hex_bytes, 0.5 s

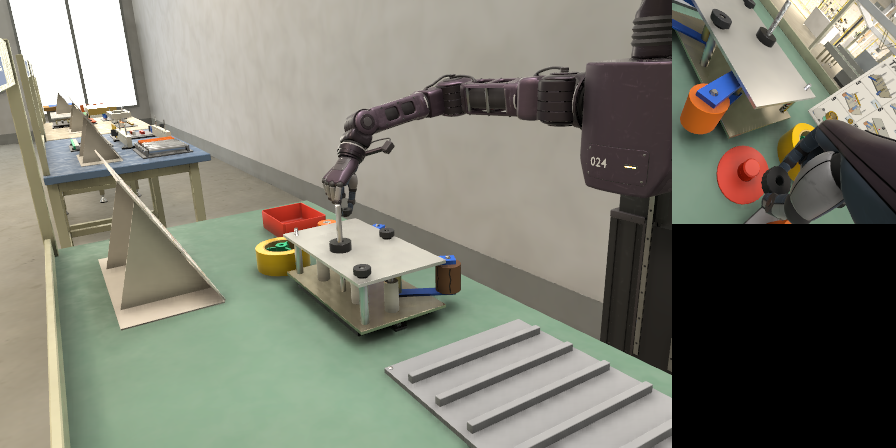R -3 342 1183, 0 100 0, -61 0 -80, 12, tips 13 22 104, 12 56 105, 5 38 53, -9 34 48, -18 34 43. Base. Camera 445, -2 30 95, 100 7 0

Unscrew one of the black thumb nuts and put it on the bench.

781432AB97EA814ABBFFF800800800800800800800800800800800800800800800800800800
